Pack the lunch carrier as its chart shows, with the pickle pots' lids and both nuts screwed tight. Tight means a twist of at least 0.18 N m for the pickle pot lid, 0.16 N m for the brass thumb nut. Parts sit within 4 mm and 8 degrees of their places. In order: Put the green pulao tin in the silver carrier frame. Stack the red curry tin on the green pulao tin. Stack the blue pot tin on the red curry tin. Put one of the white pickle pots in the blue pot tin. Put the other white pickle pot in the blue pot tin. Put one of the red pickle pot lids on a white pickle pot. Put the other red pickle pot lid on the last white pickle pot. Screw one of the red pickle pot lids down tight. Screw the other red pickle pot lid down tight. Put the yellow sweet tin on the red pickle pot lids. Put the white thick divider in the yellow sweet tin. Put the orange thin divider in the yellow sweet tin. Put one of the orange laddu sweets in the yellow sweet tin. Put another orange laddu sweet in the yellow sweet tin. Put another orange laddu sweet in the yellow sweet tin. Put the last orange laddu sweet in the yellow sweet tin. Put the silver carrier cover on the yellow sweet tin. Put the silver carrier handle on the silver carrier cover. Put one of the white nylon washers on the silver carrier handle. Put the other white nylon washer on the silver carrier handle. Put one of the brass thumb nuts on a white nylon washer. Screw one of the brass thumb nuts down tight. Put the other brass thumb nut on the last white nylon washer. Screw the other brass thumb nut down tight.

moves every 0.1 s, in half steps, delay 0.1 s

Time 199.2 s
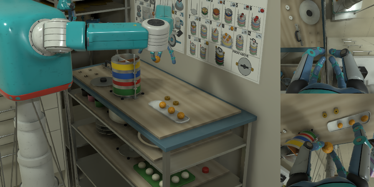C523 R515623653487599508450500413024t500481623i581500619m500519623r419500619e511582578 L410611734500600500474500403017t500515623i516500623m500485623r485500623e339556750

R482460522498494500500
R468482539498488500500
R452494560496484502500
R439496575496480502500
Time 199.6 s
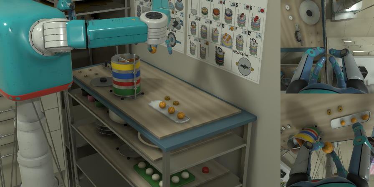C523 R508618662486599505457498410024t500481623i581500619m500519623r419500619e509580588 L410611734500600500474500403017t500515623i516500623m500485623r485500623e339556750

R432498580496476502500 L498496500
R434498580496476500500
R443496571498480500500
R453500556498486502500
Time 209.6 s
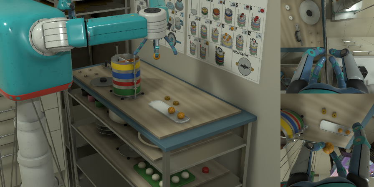C523 R512619654501599486515486402023t500483623i581500619m500520623r412500616e508573589 L410610734499600500474500403017t500515623i516500623m500485623r485500623e339555750

R445478577495438506500
R440494581497434508500
R440494583499432510500
R438498585499432512500
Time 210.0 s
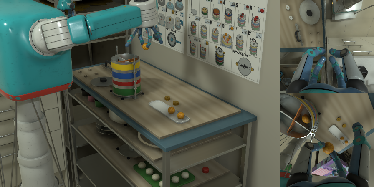C523 R500617672503599484560486422023t500483623i581500619m500520623r412500616e499570607 L410611734500600500474500403017t500515623i516500623m500485623r485500623e339556750

R440500585501432510500
R440500583501432510500
R445498575499438510500
R454498560499450508500
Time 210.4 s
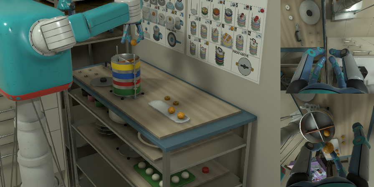C523 R487618690502599484591492460023t500483623i581500619m500520623r412500616e483571626 L410611734500600500474500403017t500515623i516500623m500485623r485500623e339556750

R468508541500464504500
R484526523500480502500
R493536509502490500500
R498540502
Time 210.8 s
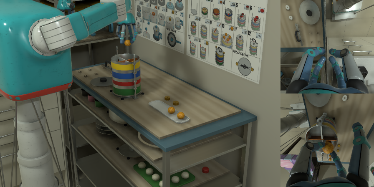C523 R482623696503599484597494478023t500483623i581500619m500520623r412500616e474574632 L410611734500600500474500403017t500515623i516500623m500485623r485500623e339556750

R500530498
R498514500
hold
hold
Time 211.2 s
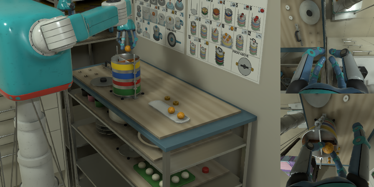C523 R482628696503599485597494478023t500483623i581500619m500520623r412500616e474576632 L410611734500600500474500403017t500515623i516500623m500485623r485500623e339556750

hold
hold
R496514498
R496532496
R496540496498500502500
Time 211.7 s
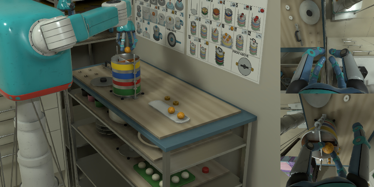C523 R482632696503599485597494478023t500483623i581500619m500520623r412500616e475578631 L409611734500600500474500403017t500515623i516500623m500485623r485500623e339556750

R496540498
R496532498
R498522498
R500518498
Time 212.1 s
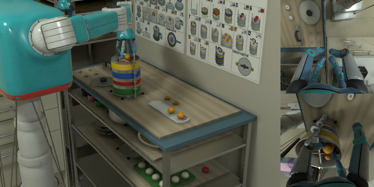C523 R482640696502599484597495478023t500483623i581500619m500520623r412500616e474583632 L410611734500600500474500403017t500515623i516500623m500485623r485500623e339556750

R498516498
R498508500t500505498m500490496
hold
hold
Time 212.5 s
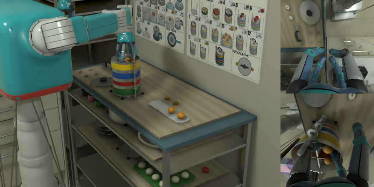C523 R482642696502599484597494478023t500483623i581500619m500519623r412500616e474584632 L410611734500600500474500403017t500515623i516500623m500485623r485500623e339556750

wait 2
Rt500503499m500495498
R498496498t500501500m500500501
R498494498t500498500m500502500
Rt500497500m500503500
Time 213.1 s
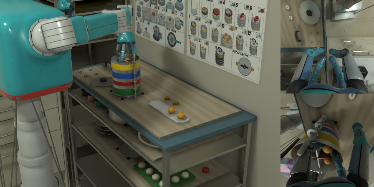C523 R482642696502599484597495478025t500482624i581500619m500521624r412500616e474584632 L410611734500600500474500403017t500515623i516500623m500485623r485500623e339556750

R498494500t500496499m500504499
R498490500t500496500
R498472500t500496500m500504500
R498450498m500501500
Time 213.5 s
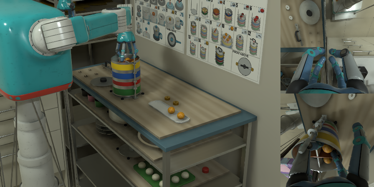C523 R482640696502599484597495478032t500478623i581500619m500524623r412500616e474583632 L410611734500600500474500403017t500515623i516500623m500485623r485500623e339556750

R500426498t500498500i505500497r497500498
R502414498i509500495m500499500r495500496
R502426496i512500492r494500495
R505446488502500500500i509500493r494500495
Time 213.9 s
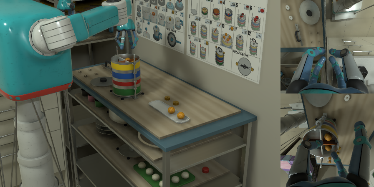C523 R482624695502599484597495478034t500476623i589500615m500524623r409500613e475574631 L410611734500600500474500403017t500515623i516500623m500485623r485500623e339556750

R519468470506500499500i507500494r495500495
R533486451510500499500r497500497
R545494430514500501500r497500497
R552494416518500500500i502500499r498500498
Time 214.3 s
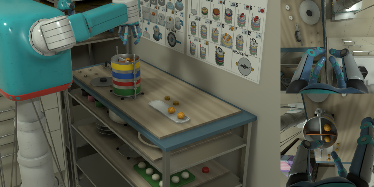C523 R489620686503600492597495478034t500476623i595500609m500524623r408500612e492572617 L410611734500600500474500403017t500515623i516500623m500485623r485500623e339556750

R555494411518500500500r496500496e585512381
R557494407518500500500
R557494409518500500500
R557496411518498500500
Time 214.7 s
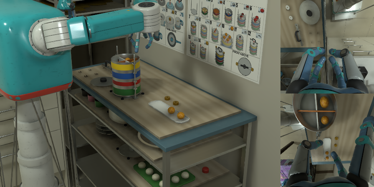C523 R502619666504600507597498477034t500476623i596500609m500524623r408500612e508574590 L410611734500600500474500403017t500515623i516500623m500485623r485500623e339556750

R555502411516498499500
R554512413514500499500
R549534422512500501500
R545558432
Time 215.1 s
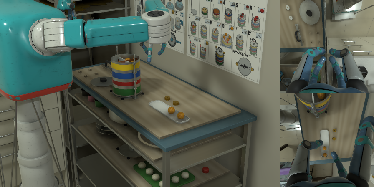C523 R514624648504598518598500478034t500476623i596500609m500524623r408500612e512578565 L410611734500600500474500403017t500515623i516500623m500485623r485500623e339556750

R538576441502500500500
R531584449
R529586450
R529584450
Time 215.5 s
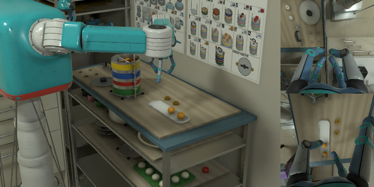C523 R522642636504598519598501478034t500476623i596500609m500524623r408500612e511586554 L410611734500600500474500403017t500515623i516500623m500485623r485500623e339556750

R529582450
R526578454
R521562464
R514540475
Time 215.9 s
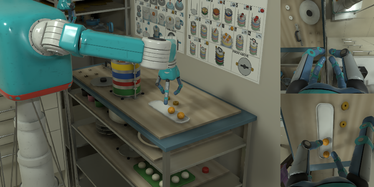C523 R528660627504598519597501478034t500476623i596500609m500524623r408500612e510593547 L410611734500600500474500403017t500515623i516500623m500485623r485500623e339556750

R507518489
hold
hold
R498496498
hold
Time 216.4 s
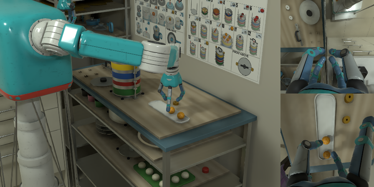C523 R530662625504598519597501477034t500476623i596500609m500524623r408500612e509594546 L410611734500600500474500403017t500515623i516500623m500485623r485500623e339556750

hold
R498496500
hold
R498498500
R499510506500498498500
R499526510
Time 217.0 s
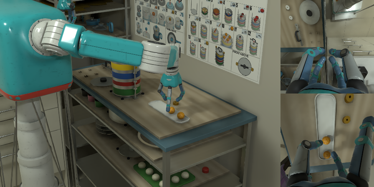C523 R530664626504598519598500478034t500476623i596500609m500524623r408500612e509594547 L410610734500600500474500403017t500515623i516500623m500485623r485500623e339556750

R499536508500498498500
R498538504
R498532500
R498526500
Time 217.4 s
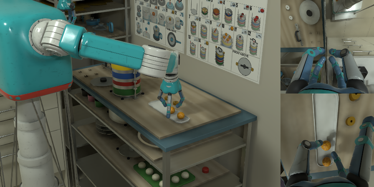C523 R529672627505598519598499479034t500476623i596500609m500524623r408500612e509599549 L410611734500600500474500403017t500515623i516500623m500485623r485500623e339556750

R500514500
hold
hold
R498496498
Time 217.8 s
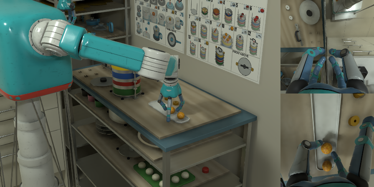C523 R530674628505598519598499479034t500476623i596500609m500524623r408500612e509600550 L410611734500600500474500403017t500515623i516500623m500485623r485500623e339556750

Rt500505500m500496500
Rm500495500
R498496500t500505500m500495500
Rt500505500m500495500
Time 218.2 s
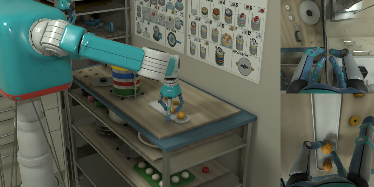C523 R530674627505598519598499479027t500480623i596500609m500521623r408500612e509600550 L410611734500600500474500403017t500515623i516500623m500485623r485500623e339556750

R498494500t500502499m500497499
R498478500t500505497i498500501m500492496r498500498
R500462500i496500504r501500500
R500456500t500507497i495500504m500491496r502500502
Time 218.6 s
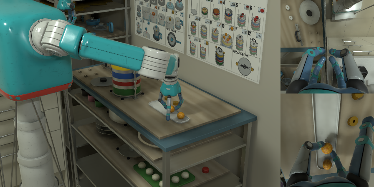C523 R530671628505598520598499479024t500481623i594500610m500519623r409500613e509598549 L410611734500600500474500403017t500515623i516500623m500485623r485500623e339556750

R498460498i495500504m500492497r502500501
R500474500i495500504r501500501
Rt500506498i495500504
Ri494500504r503500502
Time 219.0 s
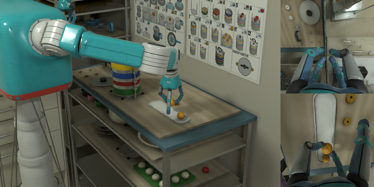C523 R530666628505598519598499479024t500482623i589500615m500519623r411500615e509596548 L410611734500600500474500403017t500515623i516500623m500485623r485500623e339556750

Ri496500502r501500501
R498494498
R496476502i498500501r501500500
R491456505i496500502r500500499
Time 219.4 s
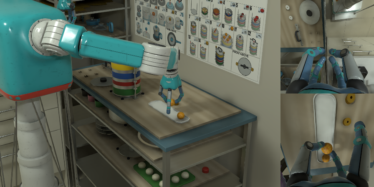C523 R529664628505598519598499479024t500482623i584500617m500519623r413500616e509595548 L410611734500600500474500403017t500515623i516500623m500485623r485500623e339556750

R482438516
R471424527500500498500r503500502
R465414533r505500503
R463412533498502498500
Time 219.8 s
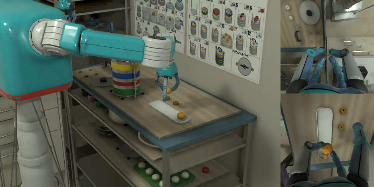C523 R524649633506598520598498479024t500482623i581500619m500519623r415500617e511589550 L410611734500600500474500403017t500515623i516500623m500485623r485500623e339556750

R463412535498502498500
R462410537500500498500
R463410535500500496500
R460414536
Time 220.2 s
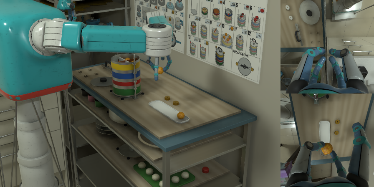C523 R516630640509598519598496478024t500482623i581500619m500519623r418500619e512581557 L410611734500600500474500403017t500515623i516500623m500485623r485500623e339556750

R452424546e501462554
R443440553498502498500e498466564
R436464560 Le500502500
R430482566500500500500
